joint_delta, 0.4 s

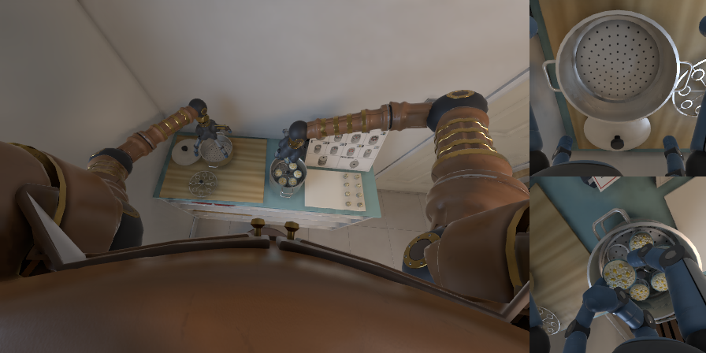R joints 33 79 -123 111 54 -63 -101, 573 -72 227, 17 4 -98, -96 -23 -17, 96, tips 0 -141 158, 30 0 179, 0 -26 113, -31 0 179. L joints 59 54 -98 80 55 -78 75, 675 374 143, -1 0 -100, -67 -74 0, 195, tips 0 124 169, 123 0 170, 0 -124 170, -124 0 170. Torso joints 650. Base. Camera 97 7 1051, 39 4 -92, 10 -100 0

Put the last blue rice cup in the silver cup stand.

R481518480486520557359499t500500500i490500496m500500500r509500497 L500500500500500500500499t500500500i500500500m500500500r500500500 B500500500
